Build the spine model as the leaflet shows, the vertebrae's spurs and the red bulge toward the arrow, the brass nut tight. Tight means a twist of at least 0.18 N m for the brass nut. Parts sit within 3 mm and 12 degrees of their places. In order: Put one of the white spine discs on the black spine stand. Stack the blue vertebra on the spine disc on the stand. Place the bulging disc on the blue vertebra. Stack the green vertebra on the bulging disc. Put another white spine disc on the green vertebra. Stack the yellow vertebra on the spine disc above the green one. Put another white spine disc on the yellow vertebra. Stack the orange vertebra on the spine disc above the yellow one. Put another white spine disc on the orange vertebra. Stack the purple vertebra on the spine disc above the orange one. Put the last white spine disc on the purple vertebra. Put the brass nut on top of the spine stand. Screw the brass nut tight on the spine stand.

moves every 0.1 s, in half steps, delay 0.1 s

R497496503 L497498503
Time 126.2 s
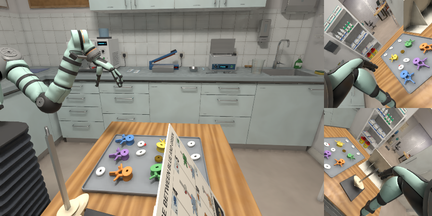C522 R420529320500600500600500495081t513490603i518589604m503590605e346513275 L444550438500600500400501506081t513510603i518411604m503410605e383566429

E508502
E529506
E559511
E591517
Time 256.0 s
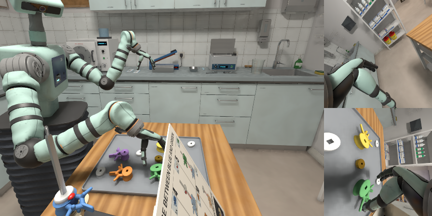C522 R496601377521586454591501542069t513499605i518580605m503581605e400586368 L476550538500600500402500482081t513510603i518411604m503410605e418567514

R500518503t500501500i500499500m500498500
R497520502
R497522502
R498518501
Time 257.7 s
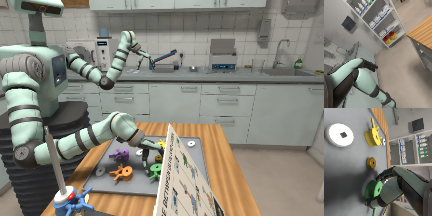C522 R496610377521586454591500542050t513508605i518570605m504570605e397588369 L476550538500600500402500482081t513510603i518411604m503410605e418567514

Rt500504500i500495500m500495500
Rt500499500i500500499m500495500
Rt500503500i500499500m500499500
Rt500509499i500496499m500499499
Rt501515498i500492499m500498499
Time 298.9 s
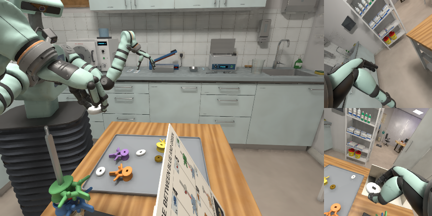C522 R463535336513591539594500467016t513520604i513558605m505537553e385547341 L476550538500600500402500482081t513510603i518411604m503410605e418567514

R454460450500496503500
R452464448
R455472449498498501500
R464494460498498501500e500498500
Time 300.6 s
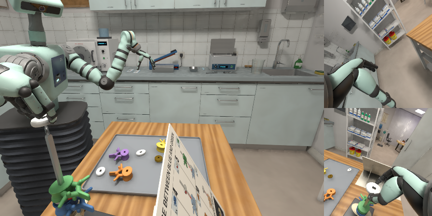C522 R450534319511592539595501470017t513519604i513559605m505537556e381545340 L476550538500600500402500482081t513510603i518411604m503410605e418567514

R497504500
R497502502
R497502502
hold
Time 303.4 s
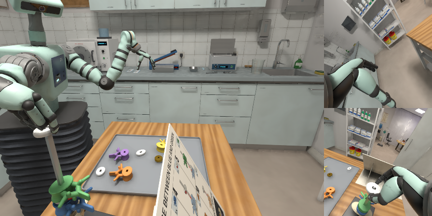C522 R450539319511592539595501470017t513519604i513559605m505537556e381549341 L476550538500600500402500482081t513510603i518411604m503410605e418567514

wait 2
R497498502t501504500i500496500m500499501
R497500502
R497502502
R498502501
R498502501
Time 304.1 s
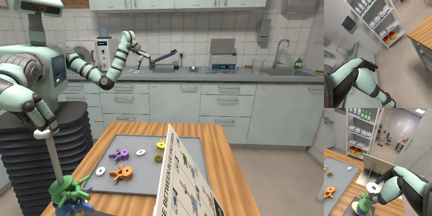C522 R450540319511592539595501470016t513519604i513559606m505536557e381550341 L476550538500600500402500482081t513510603i518411604m503410605e418567514

R497500502
R497500502
R497502502
R497502502
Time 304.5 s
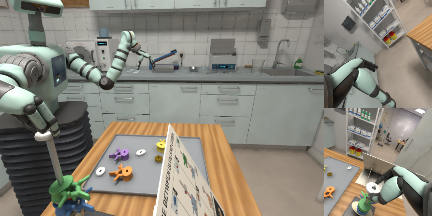C522 R450541319511592539595501470016t513519604i513559606m505536557e381550341 L476550538500600500402500482081t513510603i518411604m503410605e418567514

R497500502
R497500502
R497502502
R497502502
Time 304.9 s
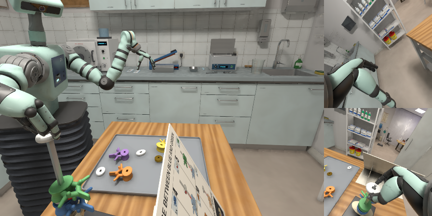C522 R450542319511592539595501469016t513519604i513559606m505536557e380551341 L476550538500600500402500482081t513510603i518411604m503410605e418567514

R497502502
R496502501
R496502501
R497506502
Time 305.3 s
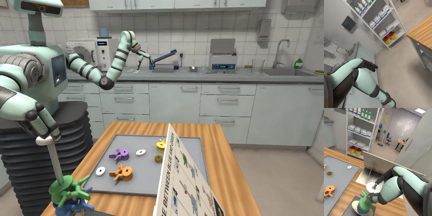C522 R450543319511592539595501470016t513519604i513559606m505536557e380552341 L476550538500600500402500482081t513510603i518411604m503410605e418567514

R497508502
R497508502
R497508502e511512504
R497508502e511512504
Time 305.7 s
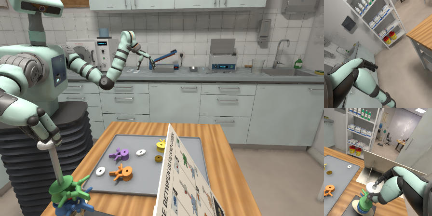C522 R450546319511592539595501470016t513519604i513559606m505536557e381555342 L476550538500600500402500482081t513510603i518411604m503410605e418567514

R498508501
R497506502
R497506502
R497508502
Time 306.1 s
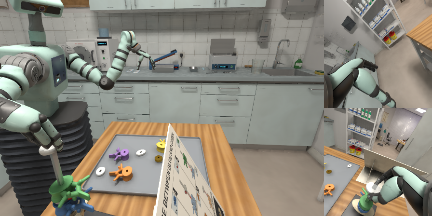C522 R450548319511592539595501470016t513519604i513559606m505536557e381557343 L476550538500600500402500482081t513510603i518411604m503410605e418567514

R497508502
R497506502
R497506502
R497508502
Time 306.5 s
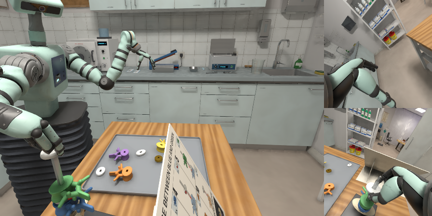C522 R450551319511592539595501470016t513519604i513559606m505536557e381559344 L476550538500600500402500482081t513510603i518411604m503410605e418567514

R497508502
R497508502
R497508502
R497508502
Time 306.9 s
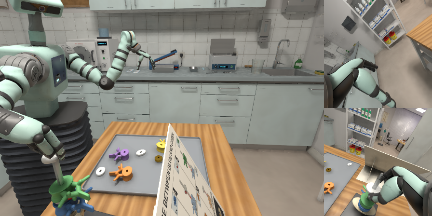C522 R450553319511592539595501470016t513519604i513559606m505536557e381561344 L476550538500600500402500482081t513510603i518411604m503410605e418567514

R497506502
R497506502
R497508502
R497508502
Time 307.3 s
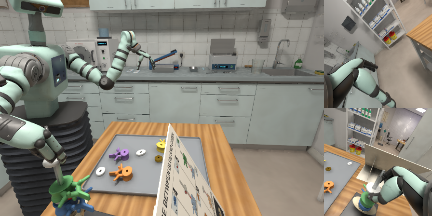C522 R450555319511592539595501470016t513519604i513559606m505536557e380562345 L476550538500600500402500482081t513510603i518411604m503410605e418567514

R497508502
R497508502t499504499
R497508502
R497508502
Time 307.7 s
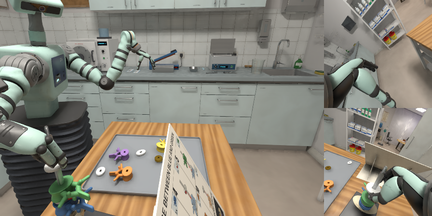C522 R450558319511592539595501470016t513520604i513559606m505536557e380564346 L476550538500600500402500482081t513510603i518411604m503410605e418567514

R497508502
R498508501e510512507
R498508501
R497508502
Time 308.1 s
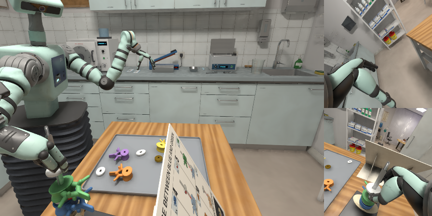C522 R450561319511592539595501470016t512520604i513559606m505536557e381566347 L476550538500600500402500482081t513510603i518411604m503410605e418567514

R497506502
R497506502
R497508502
R498508501
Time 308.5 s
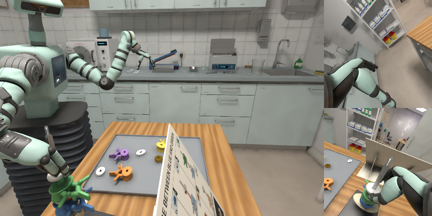C522 R450563319511592539595501470016t512520604i513559606m505536557e381568348 L476550538500600500402500482081t513510603i518411604m503410605e418567514

R498508501
R497506502
R497506502t501504499
R497508502
